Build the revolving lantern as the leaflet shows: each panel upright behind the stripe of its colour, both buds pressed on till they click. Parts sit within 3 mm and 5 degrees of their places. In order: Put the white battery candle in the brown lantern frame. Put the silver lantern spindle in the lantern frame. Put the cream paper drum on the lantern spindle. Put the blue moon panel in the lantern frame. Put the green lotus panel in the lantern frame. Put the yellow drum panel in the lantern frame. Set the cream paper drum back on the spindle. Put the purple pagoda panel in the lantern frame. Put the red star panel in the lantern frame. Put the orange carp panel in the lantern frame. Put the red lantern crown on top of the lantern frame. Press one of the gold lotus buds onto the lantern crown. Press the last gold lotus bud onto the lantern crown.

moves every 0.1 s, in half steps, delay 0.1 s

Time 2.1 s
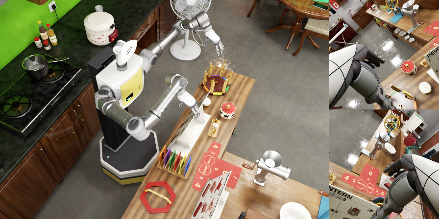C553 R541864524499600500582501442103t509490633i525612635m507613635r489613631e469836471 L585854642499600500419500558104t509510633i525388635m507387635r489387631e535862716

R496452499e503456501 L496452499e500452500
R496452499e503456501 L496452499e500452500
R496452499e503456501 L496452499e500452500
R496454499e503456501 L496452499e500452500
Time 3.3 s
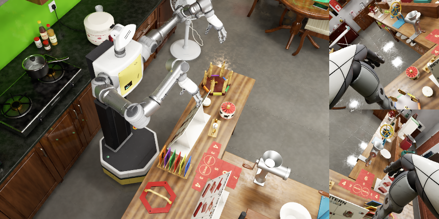C553 R541835523499600500582501442103t509490633i525612635m507613635r489613631e469807471 L585825642499600500419500558104t509510633i525388635m507387635r489387631e535833716

R496454499e503456501 L496454499e500454500
R497452499e503456501 L496452499e500452500
R497452499e503454501 L496452499e500452500
R496454499e503456501 L496452499e500452500
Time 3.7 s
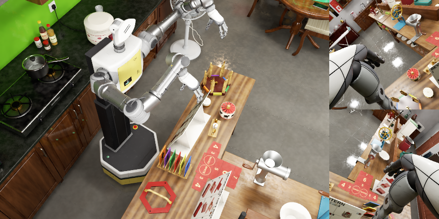C553 R541825523499600500582501442103t509490633i525612635m507613635r489613631e469797471 L585816642499600500419499558104t509510633i525388635m507387635r489387631e535824716

R496458499e503458501 L496456499e500456500
R496462499e502462499 L496462499e500460500
R496470499e502468499 L496468499e500468500
R496478499e502480499 L496476499e500476500
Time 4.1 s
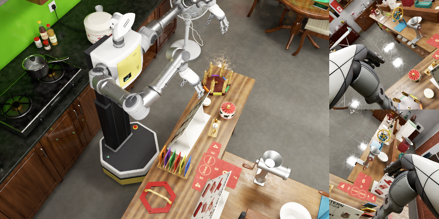C553 R541817523499600500582501442103t509490633i525612635m507613635r489613631e469788471 L585807642499600500419500558104t509510633i525388635m507387635r489387631e535815716

R496486499e503490501 L496486499e500484500
L496492499
hold
hold
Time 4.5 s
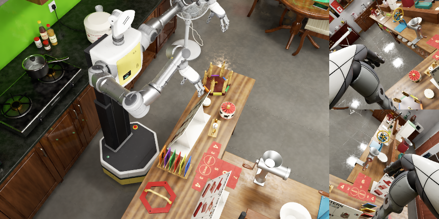C553 R541814524499600500582501442103t509490633i525612635m507613635r489613631e469785471 L585804642499600500419500558104t509510633i525388635m507387635r489387631e535812716

hold
B501503495
B504510483
B507519466
B511527450
